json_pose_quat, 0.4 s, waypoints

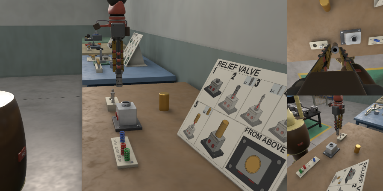R 523 254 1055, 0 2 -100, 8 -100 -2, 30. Camera 554 -854 1250, 6 96 -27, 100 -6 0
{"arm": {"position": [0.523, 0.254, 1.055], "rotation": [0.008, -0.999, -0.040, -0.001], "gripper": 0.030}}

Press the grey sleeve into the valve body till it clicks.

{"arm": {"position": [0.553, 0.152, 1.036], "rotation": [0.002, -0.991, -0.134, -0.003], "gripper": 0.021}}
